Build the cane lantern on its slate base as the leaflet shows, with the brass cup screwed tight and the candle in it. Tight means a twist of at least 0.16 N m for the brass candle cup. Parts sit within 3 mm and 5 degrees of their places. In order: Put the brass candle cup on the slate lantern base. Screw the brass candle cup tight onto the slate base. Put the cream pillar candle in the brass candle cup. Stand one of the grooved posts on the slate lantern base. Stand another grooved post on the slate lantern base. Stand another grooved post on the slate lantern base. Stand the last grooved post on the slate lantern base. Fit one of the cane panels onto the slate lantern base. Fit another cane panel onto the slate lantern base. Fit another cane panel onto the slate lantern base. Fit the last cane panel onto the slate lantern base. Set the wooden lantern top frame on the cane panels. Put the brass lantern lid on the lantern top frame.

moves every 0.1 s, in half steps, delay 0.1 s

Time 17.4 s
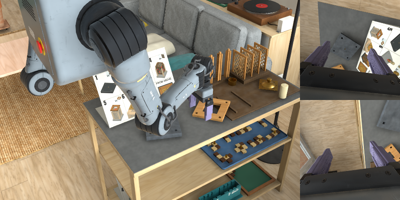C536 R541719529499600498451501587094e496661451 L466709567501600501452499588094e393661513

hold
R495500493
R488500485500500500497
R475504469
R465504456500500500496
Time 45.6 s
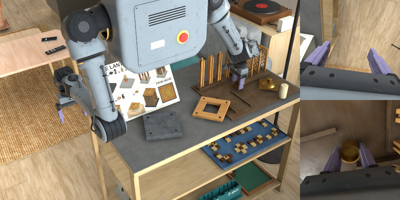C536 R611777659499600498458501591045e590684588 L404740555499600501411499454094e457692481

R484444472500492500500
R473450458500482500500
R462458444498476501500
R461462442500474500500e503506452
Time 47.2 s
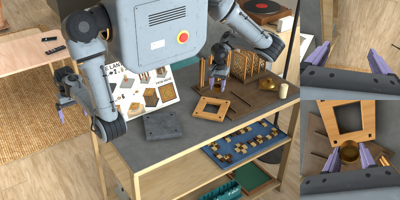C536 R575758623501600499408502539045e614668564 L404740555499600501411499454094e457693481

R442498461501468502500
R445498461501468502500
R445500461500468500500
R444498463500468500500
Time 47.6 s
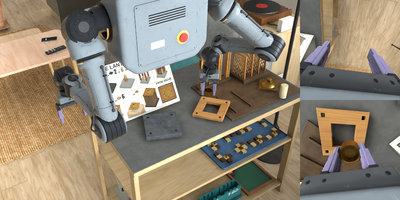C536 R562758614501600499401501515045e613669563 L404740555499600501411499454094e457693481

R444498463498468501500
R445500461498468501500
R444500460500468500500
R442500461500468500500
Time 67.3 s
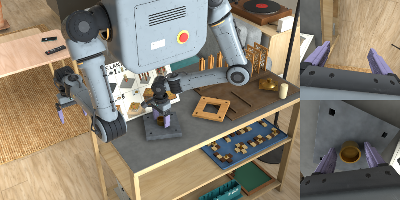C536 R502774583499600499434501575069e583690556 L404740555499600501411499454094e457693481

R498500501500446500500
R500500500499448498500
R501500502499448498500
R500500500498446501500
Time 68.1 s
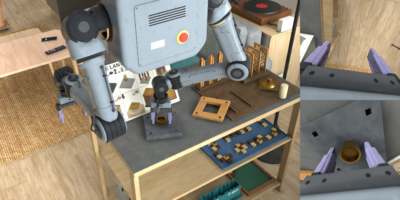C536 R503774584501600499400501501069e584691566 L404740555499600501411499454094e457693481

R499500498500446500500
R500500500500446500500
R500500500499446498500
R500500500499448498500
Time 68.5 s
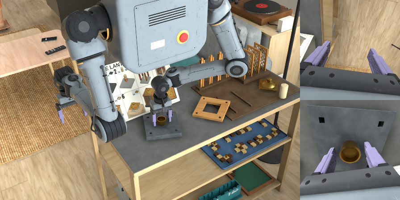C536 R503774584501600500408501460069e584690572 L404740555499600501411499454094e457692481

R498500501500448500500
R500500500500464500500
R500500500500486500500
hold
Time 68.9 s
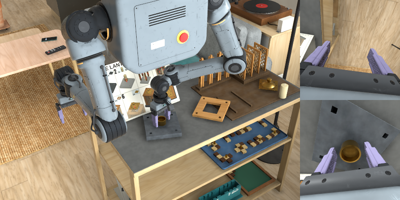C536 R503774584502600500425501433069e583690578 L404740555499600501411499454094e457692481

hold
R500500500
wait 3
R500500500500500500496
hold
hold
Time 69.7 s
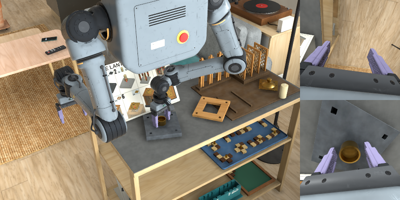C536 R503774584502600500425501433069e583690578 L404740555499600501411499454094e457693481

R500500500500500500496
R500500500500500500496
R500500500500500500496
R500500500500500500496
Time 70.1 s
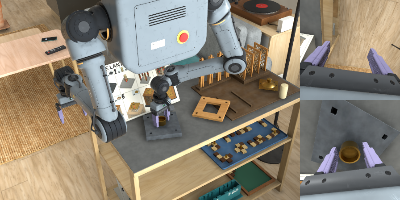C536 R503774584502600500426501433061e583690578 L404740555499600501411499454094e457693481

R500500500500500500496
R500500500500500500496
R500500500500500500496
R500500500500500500496
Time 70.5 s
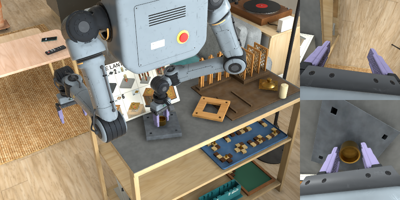C536 R503774584502600500426501433053e583690578 L404740555499600501411499454094e457693481

R500500500500500500496
R500500500500500500496
R500500500500500500496
hold
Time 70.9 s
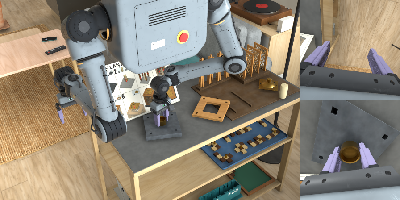C536 R503774584502600500426501433046e583690578 L404740555499600501411499454094e457693481

R500500500500500500496
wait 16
R500500500500508500500
R499500498500530500500
R499500498500552500500
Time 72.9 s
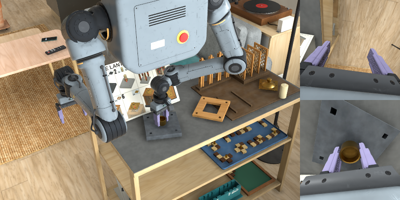C536 R503774584502600500422501438045e583690578 L404740555499600501411499454094e457693481

R499500498500560500500
R498500501500560500500
R498500501498560501500
R498500501498560501500
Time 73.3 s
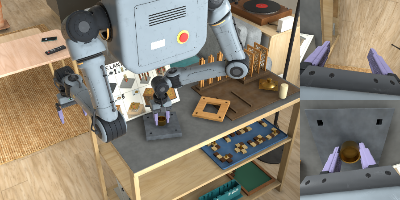C536 R503775584502600499403501478045e584691570 L404740555499600501411499454094e457692481

R498500501500560500500
R498500501500560500500
R498500501501560502500
R498500501501560502500
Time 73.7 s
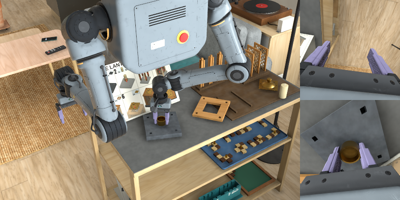C536 R503775583501600498403501524045e584691562 L404740555499600501411499454094e457693481

R498500501500560500500
R498500501500552500500
R500500500500528500500
hold
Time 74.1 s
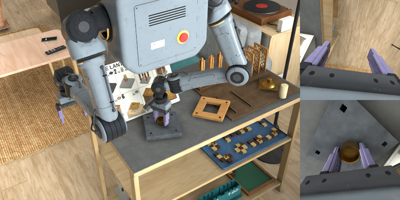C536 R502775583500600498421501561045e583691556 L404740555499600501411499454094e457693481

hold
R500500500500500500523e492500473
hold
hold
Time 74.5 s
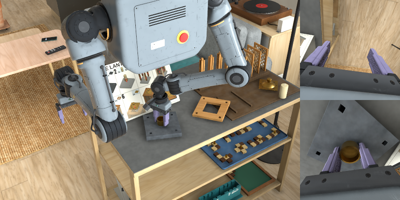C536 R502775583500600498422501562045e582691553 L404740555499600501411499454094e457693481

hold
R500500500
hold
hold
hold
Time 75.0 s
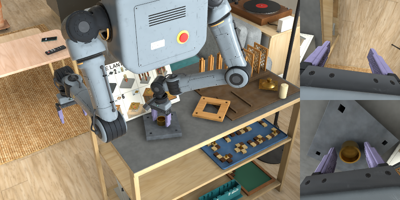C536 R502775583500600498421501562068e582691553 L404740555499600501411499454094e457693481

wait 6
R500500500500500500496
hold
hold
hold
hold
R500500500500500500496
hold
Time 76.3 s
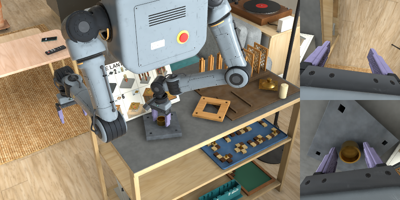C536 R502775583500600498421501562060e582691553 L404740555499600501411499454094e457693481

R500500500500500500496
hold
R500500500500500500496
hold
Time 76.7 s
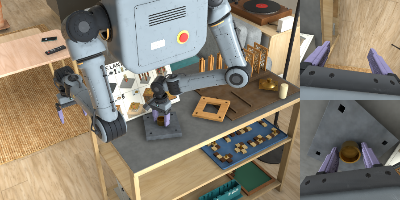C536 R502775583500600498421501562052e582691553 L404740555499600501411499454094e457693481

R500500500500500500496
hold
R500500500500500500496
hold
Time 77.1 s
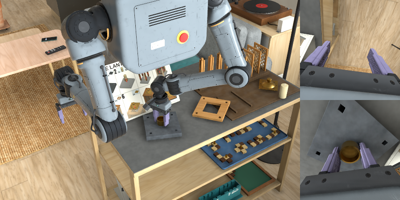C536 R503775583500600498421501562046e582691553 L404740555499600501411499454094e457693481

R500500500500500500496
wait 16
R500500500500502500500
R500500500500514500500
R500500500500526500500
R500500500500530500500
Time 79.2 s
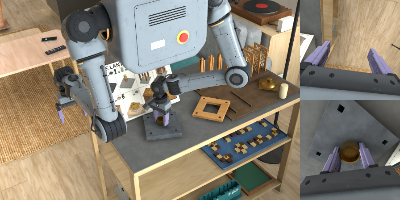C536 R502775583500600498424501565045e581691552 L404740555499600501411499454094e457693481

R500500500500530500500
R500500500500530500500
R500500500500532500500
R500500500500532500500
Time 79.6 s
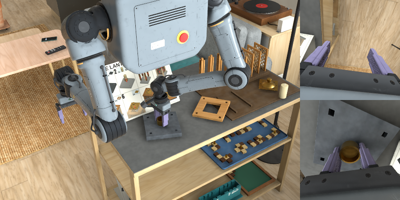C536 R502775583500600498441501581045e580691549 L404740555499600501411499454094e457693481

R500500500500530500500
R500500500501528502500
R500500500501530502500
R500500500500530500500
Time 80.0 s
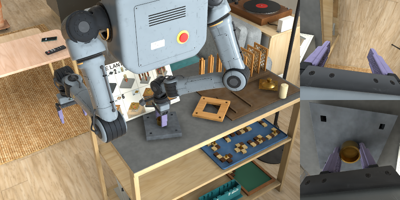C536 R502775583499600499461501592045e578691546 L404740555499600501411499454094e457693481

R500500500500530500500
R500500500500530500500
R500500500500530500500
R500500500500530500500
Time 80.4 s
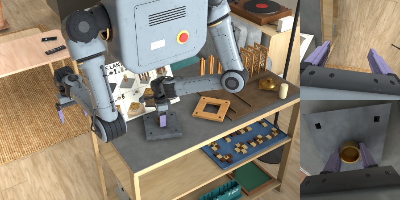C536 R502775583499600499484501599045e576691544 L404740555499600501411499454094e457693481

R500500500500530500500
R500500500500530500500
R500500500500526500500
R500500500500514500500
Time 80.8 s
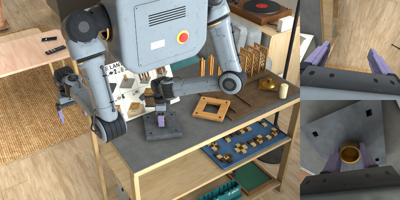C536 R502775583499600499510501599045e573691540 L404740555499600501411499454094e457693481

hold
hold
R500500500500508500500
R500500500500532500500
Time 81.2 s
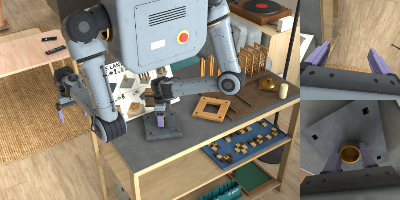C536 R502775583499600499514501599045e572691540 L404740555499600501411499454094e457693481

R500500500500552500500
R500500500500558500500
R500500500500548500500
R500500500500526500500
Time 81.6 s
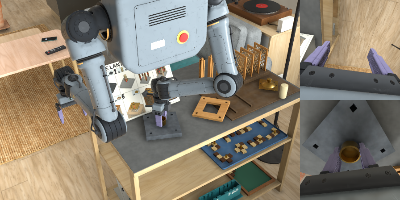C536 R502775583498600500545501589045e567690535 L404740555499600501411499454094e457693481

R500500500500526500500
R500500500500546500500
R500500500500542500500
R500500500500518500500
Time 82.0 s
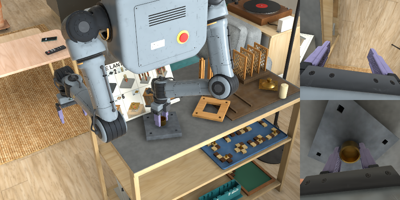C536 R502775583498600500569501573045e562690531 L404740555499600501411499454094e457693481

hold
hold
R500500500500500500523
hold
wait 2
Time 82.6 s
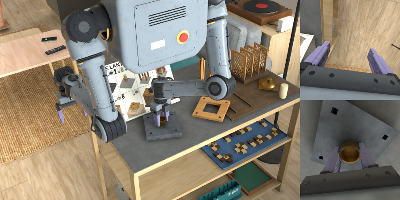C536 R502775583498600500574501567045e560689530 L404740555499600501411499454094e457693481

hold
hold
hold
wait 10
R500500500500494500500
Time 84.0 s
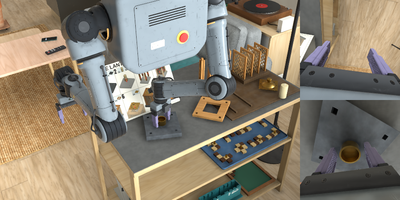C536 R502775583498600500574501567068e560689530 L404740555499600501411499454094e457693481

R500500500500472500500
R500500500500450500500
R500500500500440500500
R500500500500440500500
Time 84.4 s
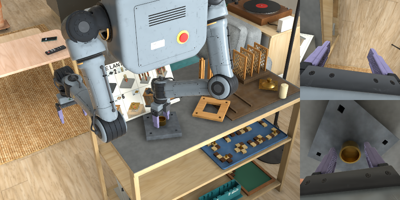C536 R502775583499600500559501581068e564690532 L404740555499600501411499454094e457693481

R500500500500440500500
R501500502500440500500
R500500500498440501500
R500500500498442501500
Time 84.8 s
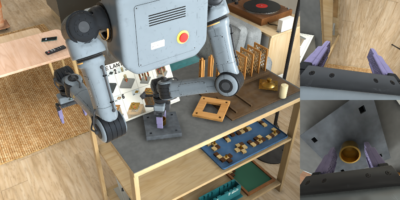C536 R502775583499600500516500599068e571691539 L404740555499600501411499454094e457693481

R500500500500442500500
R500498500500440500500
R498498501500440500500
R499500498500442500500
